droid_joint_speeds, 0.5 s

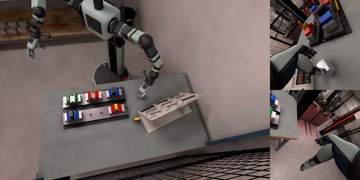R joints 152 19 32 108 38 -10 -9, 538 -157 1178, 0 0 -100, 100 0 0, 81, tips 13 -10 103, 18 89 104, 3 90 105, -11 90 102. L joints 150 52 -72 102 -55 -10 -69, 276 563 970, 1 0 -100, -99 12 -1, 58, tips 13 -4 105, 18 -75 106, 4 -75 105, -11 -75 102. Torso joints 820. Base. Camera 778 733 2129, -38 -17 -91, -56 82 8

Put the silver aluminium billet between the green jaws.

[0.00, 0.00, 0.00, 0.00, 0.00, 0.00, 0.00, 0.00, 0.000, 0.000, 0.000, 0.000, 0.000, 0.000, 0.000, 0.000, 0.000, 0.000, 0.000, 0.000, -0.03, 0.13, 0.02, -0.14, -0.02, -0.06, -0.07, 0.28, 0.000, 0.000, 0.000, 0.000, 0.000, 0.000, 0.000, 0.000, 0.000, 0.000, 0.000, 0.000, 0.000, 0.000, 0.000, 0.000]
